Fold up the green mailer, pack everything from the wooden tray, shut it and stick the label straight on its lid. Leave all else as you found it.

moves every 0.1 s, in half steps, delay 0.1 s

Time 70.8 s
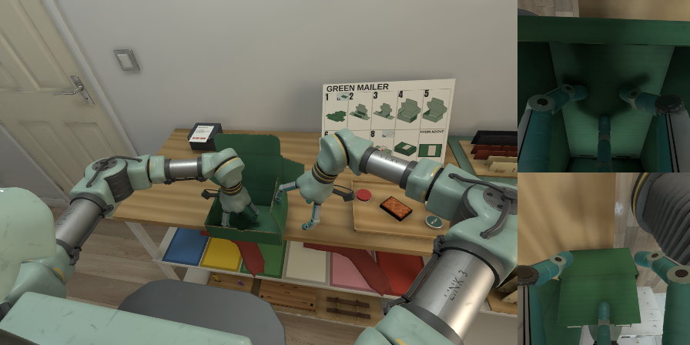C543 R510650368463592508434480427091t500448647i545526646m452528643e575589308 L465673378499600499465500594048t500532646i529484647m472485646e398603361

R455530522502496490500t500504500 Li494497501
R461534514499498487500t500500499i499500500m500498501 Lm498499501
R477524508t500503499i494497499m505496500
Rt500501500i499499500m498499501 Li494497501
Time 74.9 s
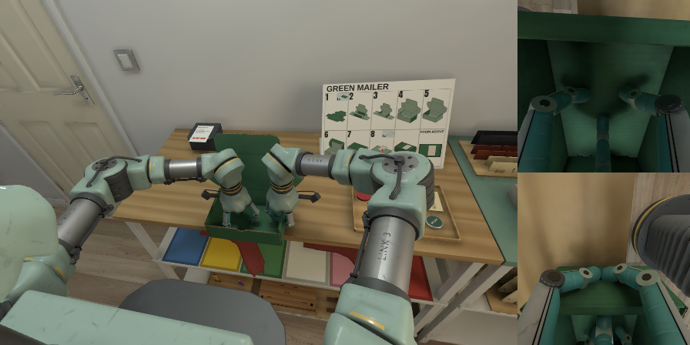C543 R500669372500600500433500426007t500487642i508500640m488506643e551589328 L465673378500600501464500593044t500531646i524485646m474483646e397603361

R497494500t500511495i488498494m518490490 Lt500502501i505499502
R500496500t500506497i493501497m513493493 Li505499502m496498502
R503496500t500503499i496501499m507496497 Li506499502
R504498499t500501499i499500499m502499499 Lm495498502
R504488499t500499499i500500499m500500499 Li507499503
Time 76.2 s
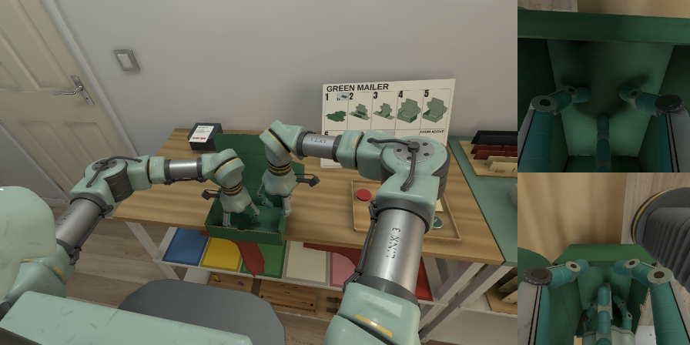C543 R497652373494600501433497425043t500467646i523512645m475515646e552580327 L465673378500600501464500593044t500532647i524485646m474484646e397603361

R499526501t500501500 Lt500502501i514497503
Ri503501501 Lm491498502
Ri503501502 L494520497i513496503
Ri501500501m502499499 Lt500501500i513495503
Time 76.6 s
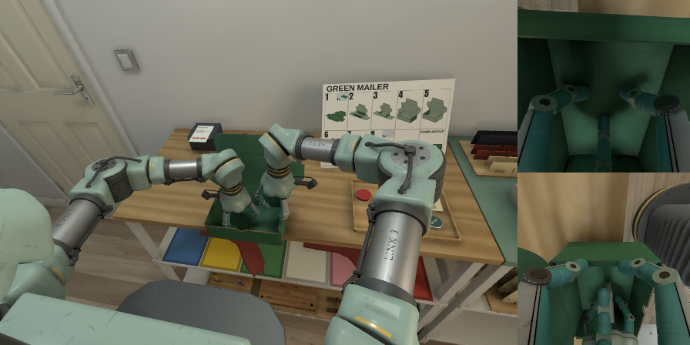C543 R496655374493600502433497426046t500468646i525515645m473516647e552582328 L465673378500600501464499593046t500532647i527486646m473485647e398603361

R500520500t500503500i496497500m506496498
R502518517499498501500t500504499i495496499m507496497 L498518515m492497502
R505516538m506497498 L503516538i512494503
R509514560t500502500i496496500m502499500 L503516557t500502500i512495502
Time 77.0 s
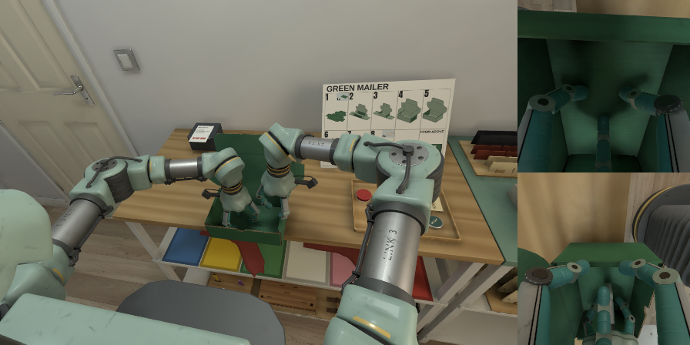C543 R496655375494600502433497425038t500473644i524516644m478512644e551582328 L466673379500600500464500593051t500532647i530482647m472483647e398603361

R513512567t500498501i500498501m498501501 L504518564501498501500t500500499i507501501
R514512566500498500500t500496503i502499502m496502502 L503516565i500507501m495501501
R514508563t500494502i503499502m496502501 L504512564t500499500i497510501m495502501
R511486542t500494503i504500502m497502501 L502490544i494512500m494503501
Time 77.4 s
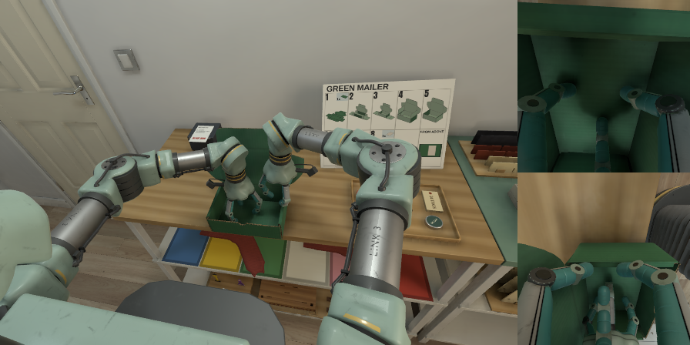C543 R498655387493600501434496425035t500476644i521515644m477513645e545583331 L467673389500600498463502593061t500533646i538472648m471480647e404602361

R505460514m498501501 L499462520i492514499m495504500
R515448486503496500500t500495501i504501501m498501500 L496424496i492512498
R534454466501494499500i503501501m497501501 L494392481i494503499m504501499
R573470458501492499500t500492500i507504501m493504500 L488386478i496499499m506500499
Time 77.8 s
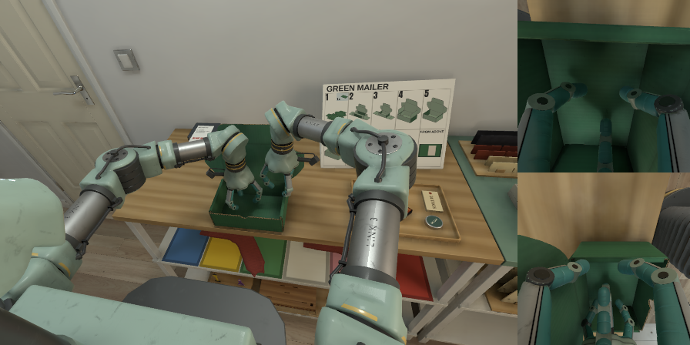C543 R501649390493600501435497424044t500470646i526515646m475515646e543580332 L467665394499600499463501593053t500532647i531486647m466484647e406598362

R607480456500490497500t500497501i504502501m496502501 L485394481t500503500i500496500m503498500
R634488456500490497500t500491500i508505500m492505500 L477412486500496500500t500504500i503496500m499498500
R642490451499490499500t500497500i503501500m497502500 L471428486500492500500t500502500i502498500m500499500
R637492448499492499500t500492500i507504500m493505500 L455444484500490500500t500506500i506496500m495496500
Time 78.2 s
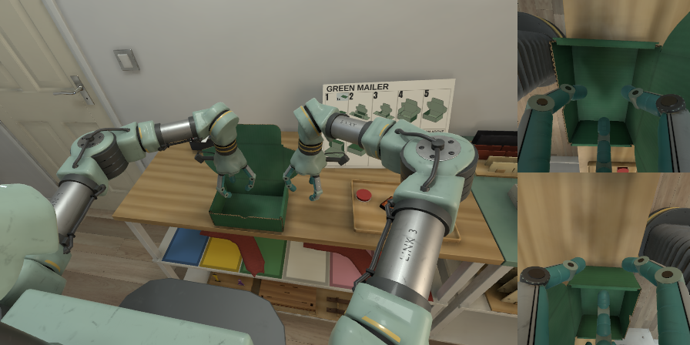C543 R521646381495600502440498420058t500462646i532519647m468518647e558576322 L464646391500600501462499593054t500535647i530483647m469483647e400585362

R621494446499492496500t500498500i502501500m498502500 L442450478500490500500t500502500i502499500m499499500
R610500445499490496500t500492500i507504500m493504500 L422454471497490500500t500509500i508495500m492495500e427484491
R607508445499488496500t500498500i502501500m498501500 L407456466497488500500t500501500i501499500m498499500
R606514449500488497500t500492500i507504500m493504500 L391460464500488500500t500509500i508495500m492495500
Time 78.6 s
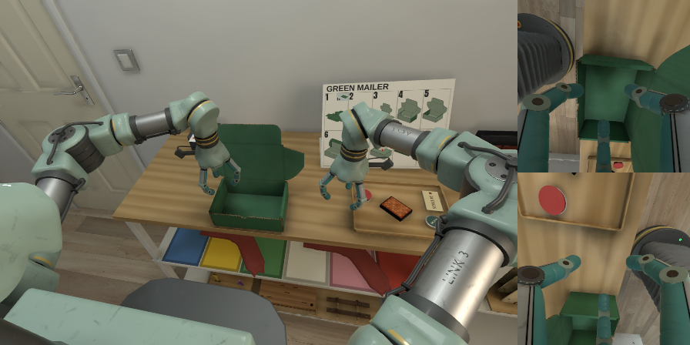C543 R545646371496600501445498416071t500456646i537521647m463522647e573575308 L453636386500600500456500590065t500541647i535480647m465480647e389579361

R604518454500490497500t500498500i503501500m498501500 L380466464500490500500t500501500i502499500m498499500
R604520454499490496500t500492500i508504500m493504500 L364474459499490501500t500510500i509495500m492495500
R607524451499490496500t500498500i502501500m498501500 L351480453499490501500t500502500i502499500m498499500
R610526448499490496500t500492500i507504500m492504500 L335486448499488501500t500509500i508495500m492495500
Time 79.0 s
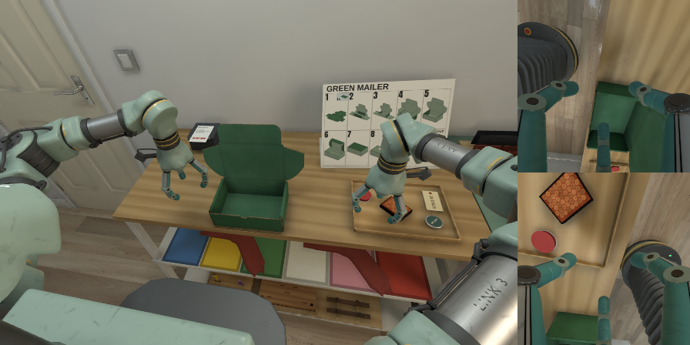C543 R565650362498600500451499413083t500450646i543524647m458525647e583577296 L429631380500600500450500586078t500548647i541476647m460476647e367577355

R607528448500490497500 L328490449500490500500t500510499i509495499m491495499
R575518461500492497500 L373494462497492500500
R536508480m498501500e505498487 L437498482t500505500
Ri501501500e497496506 L486500497i502499500
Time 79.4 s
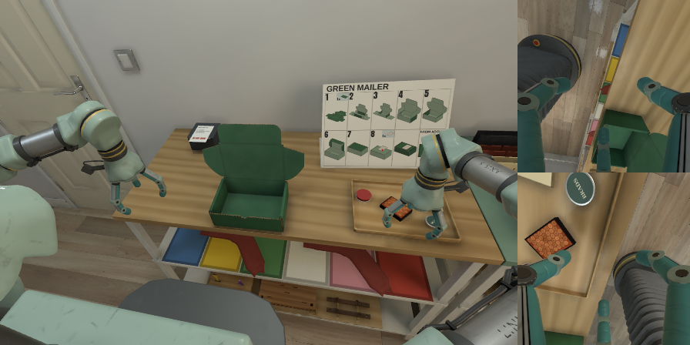C543 R583654354499600500457500410095t500444646i548527647m452528647e589580285 L402629371501600500444500583098t500557646i549472646m451472647e340577339

R501500501
hold
B502500500
B510500501
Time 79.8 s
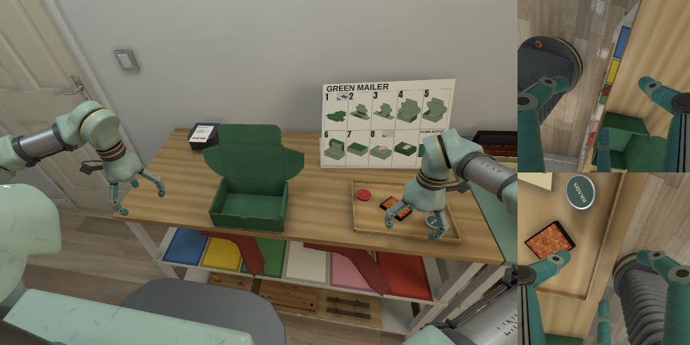C543 R583655354500600500457500410096t500444646i548528647m452528647e589580285 L401629372500600499444501583100t500558647i550471646m450471646e339577338

B522499502
L501502507500500500500 B534498502
B541498502
B543498502
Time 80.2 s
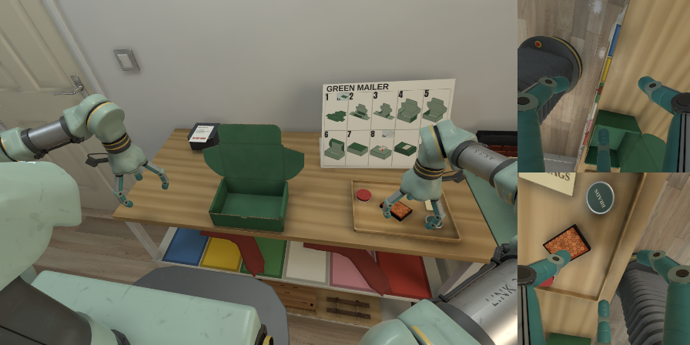C543 R585654364500600500457500410096t500444646i548528647m452528647e591580294 L403629381500600500444500583100t500558647i550471646m450471646e342577346

B539498503
B530499502
B518500501
L495492486
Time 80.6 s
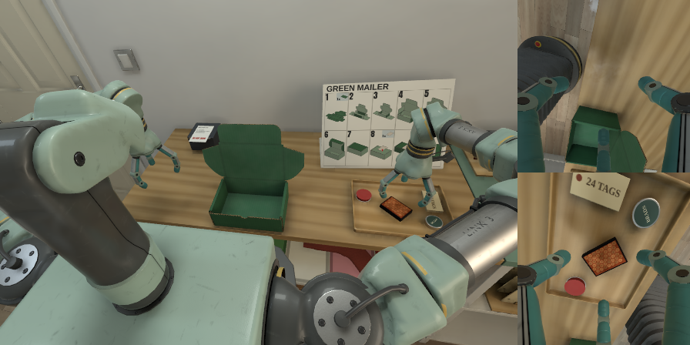C543 R589655381500600499458499409096t500444646i548528647m452528647e595579310 L407630397500600499443500582100t500558647i550471646m450471646e344577361

hold
hold
hold
R500502506
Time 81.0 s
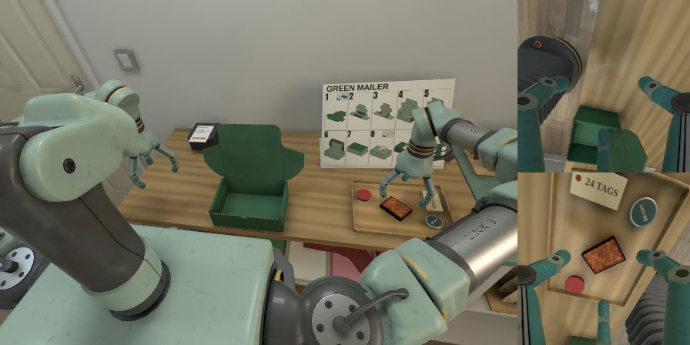C543 R588654380500600500458500409096t500444646i548528647m452528647e595579312 L406629396500600500443500582100t500558647i550471646m450471646e344577362

hold
hold
hold
R500524492t500502500i498499500m502499500
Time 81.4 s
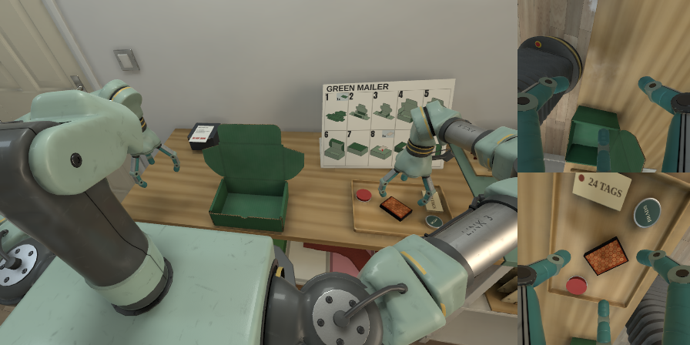C543 R588655381500600500458500409096t500444646i548528647m452528647e595580312 L406630397500600499443500582100t500558647i550471646m450471646e345577363

R503554489500502500500t500504500i496498500m504498500
R505570490500504500500t500503500i497499500m502499500 L500500500
R503564494t500506500i493496500m507496500
R499552496t500501500i500500499m501500500
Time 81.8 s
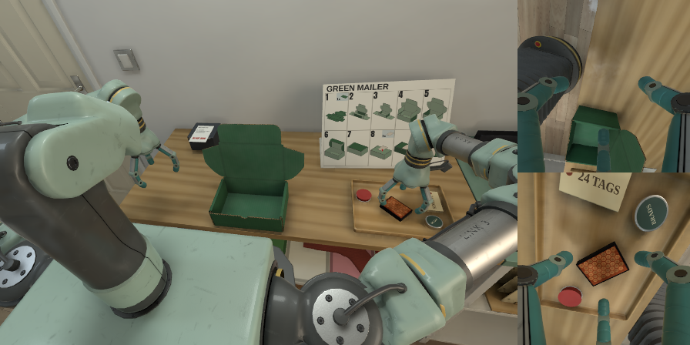C543 R589664380500600500456500410090t500447646i546526647m454526647e595584312 L406629397500600500443500582100t500558647i550471646m450471646e345577363

R496540496i501500500
R497522497t500498500m497501500
Rm498501500
hold
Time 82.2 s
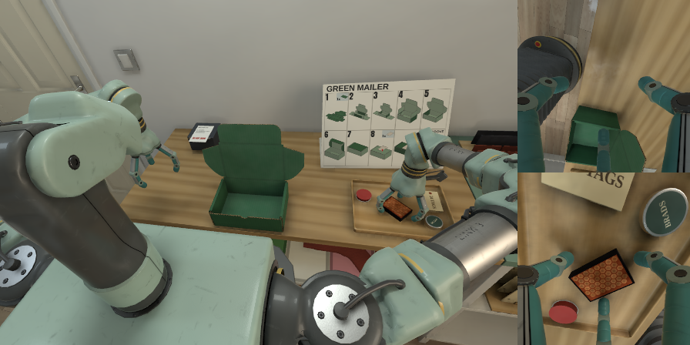C543 R589672380500600500456500410088t500448646i545526647m455526647e595588313 L406630397500600500443500582100t500558647i550471646m450471646e345577363

Rt500504500i496498500m504498500
Rt500505500
Rt500505500i496498500
Rt500505500i496498500m504498500
Rt500505500i496498500m504498500
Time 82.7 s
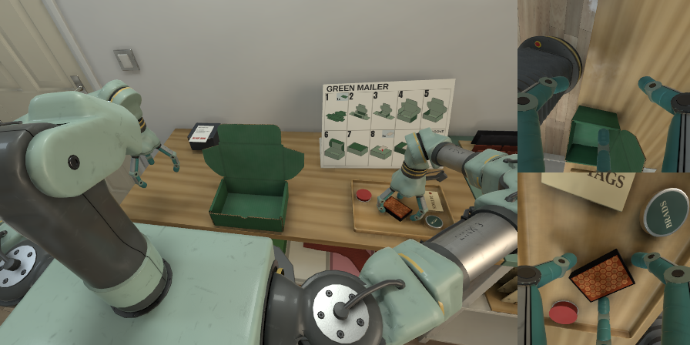C543 R589672380500600500456500410080t500453647i542524647m458524647e595588313 L406630397500600500443500582100t500558647i550471646m450471646e345577363

Rt500505500i496498500m504497500
Rt500505500i496497500m504497500
Rt500505500i496497500m504497500
Rt500505500i496497500m505497500
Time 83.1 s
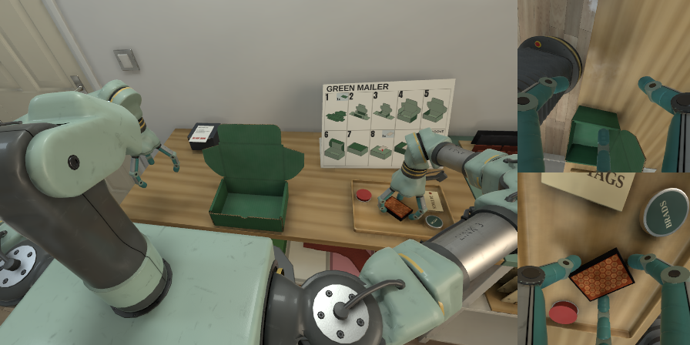C543 R589672380500600500456500410069t500459647i538522647m462521647e595588313 L406630397500600500443500582100t500558647i550471646m450471646e345577363

Rt500505500i495498500m505498500
Rt500502500i495498500m501500500
Rt500506499i492496498m508496498
Rt500512497i485491495m516490495
Rt500517495i480488493m523486492
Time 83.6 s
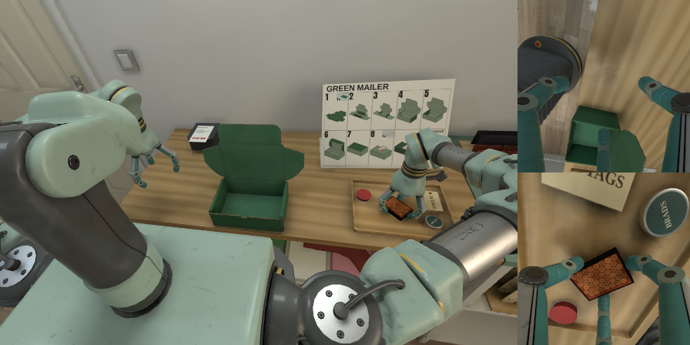C543 R589672380500600500456500410062t500462647i533519647m465521647e595588313 L406630397500600500443500582100t500558647i550471646m450471646e345577363

Ri482489494
Ri483490494m520486493
hold
Rm519486493
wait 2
R500472497
